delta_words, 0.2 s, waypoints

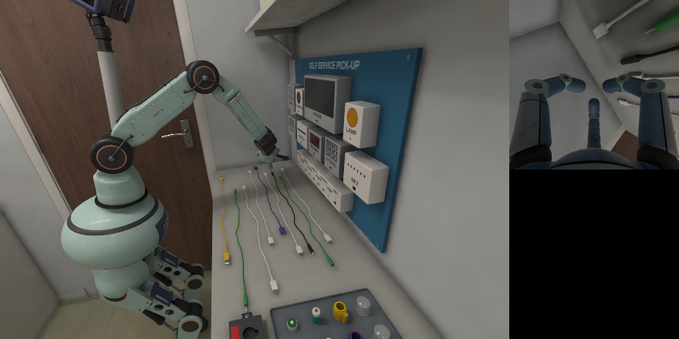R 33 463 1113, 7 65 76, -82 47 -33, 28, tips 0 -22 133, 19 11 133, -19 11 133. Base. Camera 539, -4 42 91, 100 9 0

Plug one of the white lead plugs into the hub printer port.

R right 0 tipnear 2 ccw 17 tipright 21 open 1t500500500i500500500m500500500 B500500500
